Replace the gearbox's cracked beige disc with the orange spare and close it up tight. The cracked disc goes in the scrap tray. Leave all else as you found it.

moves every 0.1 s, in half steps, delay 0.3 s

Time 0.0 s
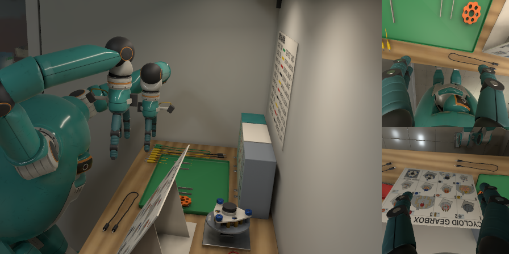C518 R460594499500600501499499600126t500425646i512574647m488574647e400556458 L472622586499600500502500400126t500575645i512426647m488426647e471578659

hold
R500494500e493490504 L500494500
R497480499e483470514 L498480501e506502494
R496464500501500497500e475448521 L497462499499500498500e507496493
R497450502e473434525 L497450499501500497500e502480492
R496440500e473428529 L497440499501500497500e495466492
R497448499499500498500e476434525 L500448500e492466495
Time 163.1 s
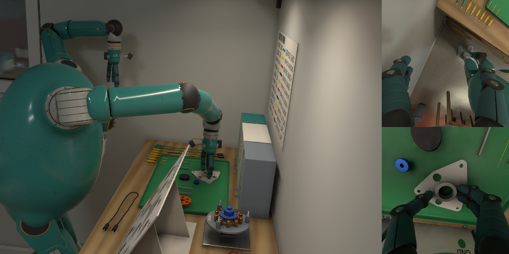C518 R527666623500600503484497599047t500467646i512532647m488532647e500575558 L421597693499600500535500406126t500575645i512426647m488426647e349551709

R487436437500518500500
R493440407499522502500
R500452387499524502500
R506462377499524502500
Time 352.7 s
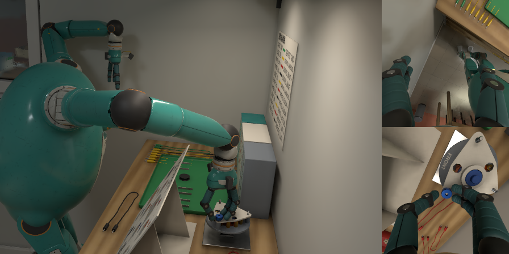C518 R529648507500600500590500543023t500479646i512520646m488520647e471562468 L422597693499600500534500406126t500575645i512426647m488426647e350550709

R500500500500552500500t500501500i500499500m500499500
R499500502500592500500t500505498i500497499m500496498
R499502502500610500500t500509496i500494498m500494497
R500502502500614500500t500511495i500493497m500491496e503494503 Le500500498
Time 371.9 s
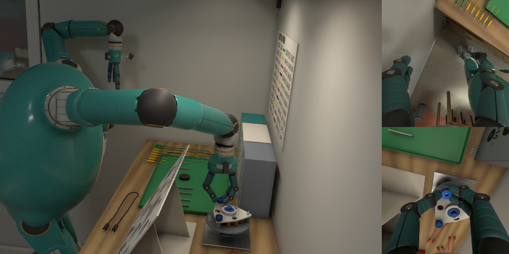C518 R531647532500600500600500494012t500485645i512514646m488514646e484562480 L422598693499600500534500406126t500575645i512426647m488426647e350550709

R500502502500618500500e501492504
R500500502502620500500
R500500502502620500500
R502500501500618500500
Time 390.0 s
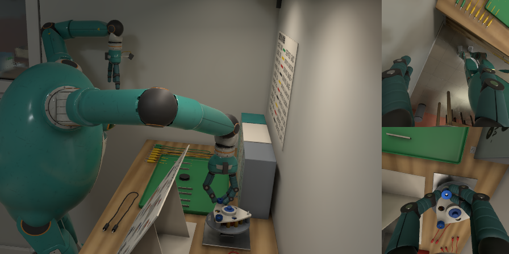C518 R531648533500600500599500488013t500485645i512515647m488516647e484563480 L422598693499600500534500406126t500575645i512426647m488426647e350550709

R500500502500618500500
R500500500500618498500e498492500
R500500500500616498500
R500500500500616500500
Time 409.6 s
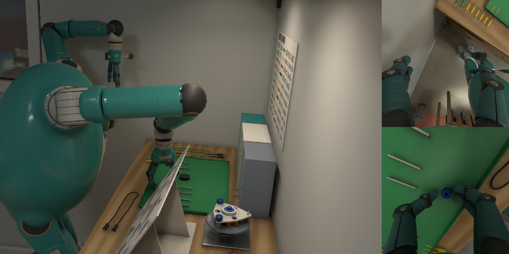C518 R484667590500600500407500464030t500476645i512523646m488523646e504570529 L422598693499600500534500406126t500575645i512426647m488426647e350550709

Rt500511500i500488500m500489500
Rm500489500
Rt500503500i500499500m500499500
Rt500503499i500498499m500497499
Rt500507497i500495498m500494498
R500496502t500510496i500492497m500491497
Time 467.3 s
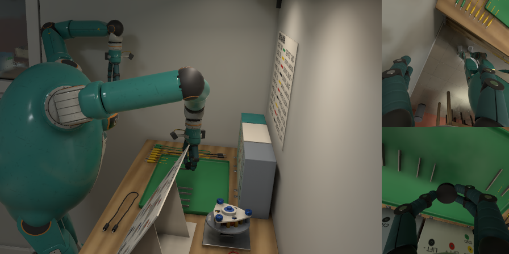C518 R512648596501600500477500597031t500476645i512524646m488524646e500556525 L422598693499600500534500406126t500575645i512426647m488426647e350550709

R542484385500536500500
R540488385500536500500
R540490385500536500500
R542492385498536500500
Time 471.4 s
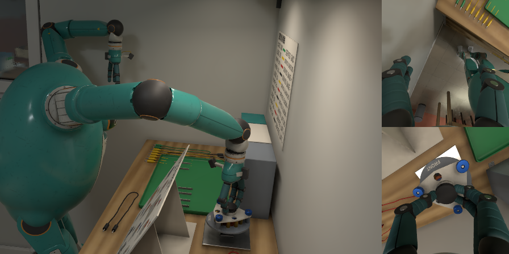C518 R538646519500600500555499584029t500477644i512523645m488522646e481558479 L422597693499600500534500406126t500575645i512426647m488426647e350550709

Rt500499500i500499500m500499500
R500498500t500499500i500501500m500501500
R500498500t500498500i500503500m500503500
R500486498t500498500i500504500m500503500
R500468500t500494500i500506500m500507500
R499436504t500493500i500506500m500507500e486478495
R500414508t500495500i500504500m500505500e485470497
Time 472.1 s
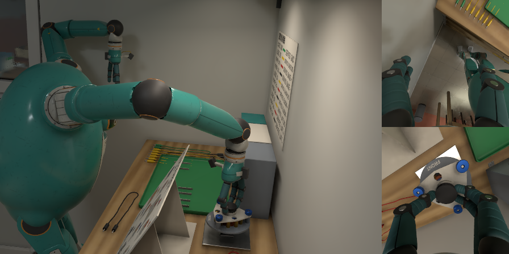C518 R538646519500600500555500584035t500474645i512526646m488525646e481558479 L422597693499600500534500406126t500575645i512426647m488426647e350550709

R500408518
R499414529
R495426548
R491440564
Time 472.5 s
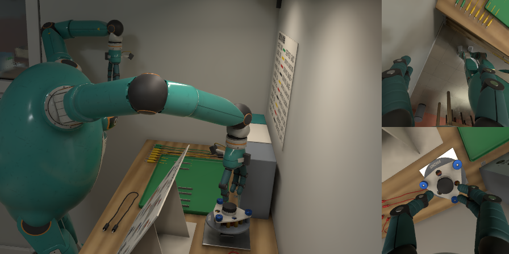C518 R538631520501600500555499583048t500467645i512532646m488532646e478553478 L422597693499600500534500406126t500575645i512426647m488426647e350550709

R491454564
R492464551
R496480528
hold
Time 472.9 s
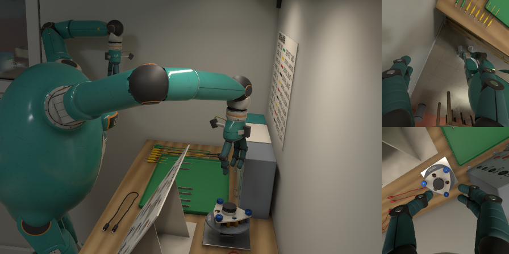C518 R537616531501600500555500583048t500467645i512532646m488532646e480548483 L422598693499600500534500406126t500575645i512426647m488426647e350550709

R500502500
hold
hold
R500500500
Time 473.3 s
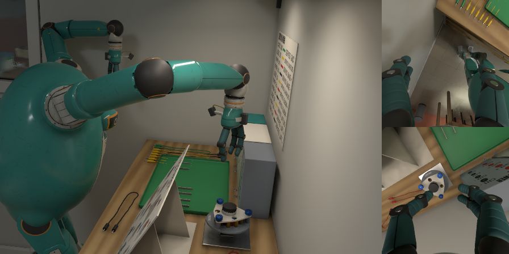C518 R536612536500600500555500583048t500467645i512532646m488532646e481547485 L422598693499600500534500406126t500575645i512426647m488426647e350550709

hold
hold
hold
hold
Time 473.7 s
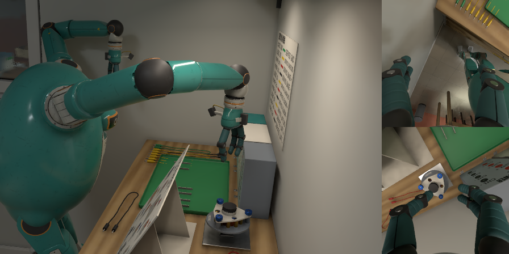C518 R536612536500600500555500583048t500467645i512532646m488532646e481547485 L422598693499600500534500406126t500575645i512426647m488426647e350550709

hold
hold
hold
hold
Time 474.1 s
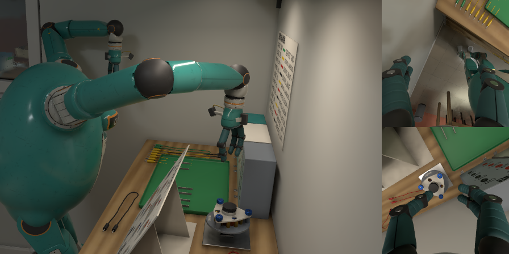C518 R536612536500600500555500583048t500467645i512532646m488532646e481547485 L422598693499600500534500406126t500575645i512426647m488426647e350550709

done
